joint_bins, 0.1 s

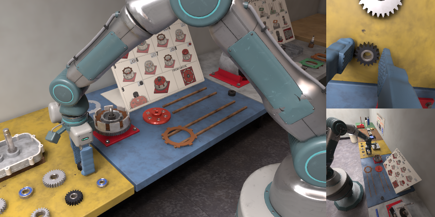R joints -30 37 96 -4 43 135, 553 283 13, 8 -2 -100, 98 -20 8, 42. Torso joints 45. Base. Camera -58 589 584, 59 -62 -52, -72 -69 1

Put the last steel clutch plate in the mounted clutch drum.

128 128 128 128 128 128 91 128 128 128 128
